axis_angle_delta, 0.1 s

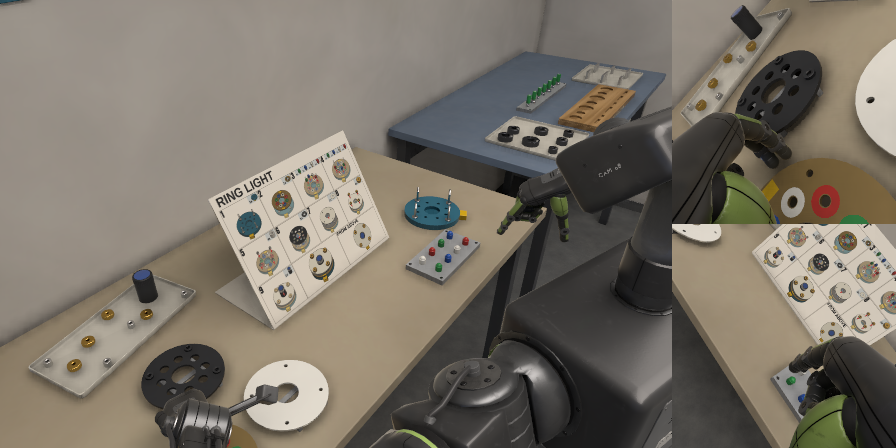R 326 -231 1040, 0 2 -100, 71 71 1, 72, tips 15 -12 123, 15 105 124, 7 44 75, -10 40 66, -21 39 60. L 384 449 863, 10 0 -99, -99 0 -10, 64, tips 14 -7 125, 24 -86 126, 6 -86 125, -10 -40 66, -21 -39 59. Base. Camera -170 519 1614, 71 -43 -55, -53 -84 -2

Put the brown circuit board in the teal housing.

right position: 0.0 0.0 0.0; rotation: 0.22 0.97 0.02 0.1; gripper: 7.2; thumb: 0.1 0.0 0.0; index: 0.0 0.0 0.1; middle: 0.0 0.0 0.0; ring: 0.0 0.0 0.0; little: 0.0 0.0 0.0
left position: 0.0 0.0 -0.4; rotation: -0.21 -0.93 0.30 0.4; gripper: 6.2; thumb: 0.3 -0.4 0.0; index: 0.0 0.2 0.0; middle: 0.0 0.2 0.0; ring: 0.0 0.0 0.0; little: 0.0 0.0 0.0
base: 0.0 0.0 0.0
